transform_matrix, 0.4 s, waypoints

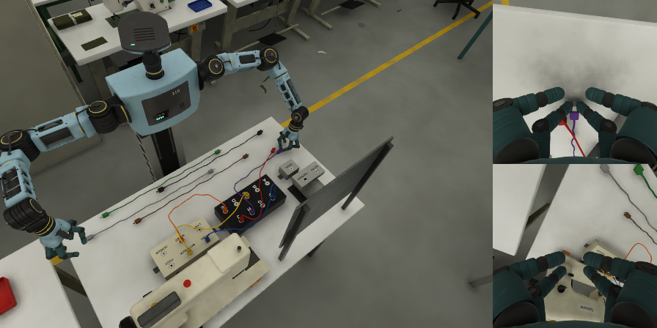R 390 -520 297, 21 15 -97, -57 82 0, 20, tips 19 -19 109, 19 18 108, -19 21 131, -19 -21 131. L 355 491 12, 2 -26 -97, 100 8 0, 24, tips 19 20 109, 19 -20 109, -19 -10 132, -19 9 132. Base. Camera 959 -329 1306, -41 38 -83, 61 79 6
right matrix: -0.792 -0.571 0.214 0.390 -0.552 0.821 0.148 -0.520 -0.260 0.000 -0.966 0.297; gripper: 0.020; thumb: 0.019 -0.019 0.109; index: 0.019 0.018 0.108; middle: -0.019 0.021 0.131; ring: -0.019 -0.021 0.131
left matrix: -0.080 0.997 0.017 0.355 0.962 0.082 -0.261 0.491 -0.262 -0.004 -0.965 0.012; gripper: 0.024; thumb: 0.019 0.020 0.109; index: 0.019 -0.020 0.109; middle: -0.019 -0.010 0.132; ring: -0.019 0.009 0.132
base: 0.000 0.000 0.000

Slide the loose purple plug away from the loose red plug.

right matrix: -0.792 -0.571 0.214 0.389 -0.552 0.821 0.148 -0.521 -0.260 -0.001 -0.966 0.297; gripper: 0.021; index: 0.019 0.018 0.109
left matrix: 0.004 1.000 -0.004 0.369 0.968 -0.005 -0.252 0.521 -0.252 -0.003 -0.968 0.012; gripper: 0.023; middle: -0.019 0.004 0.126; ring: -0.019 -0.004 0.126
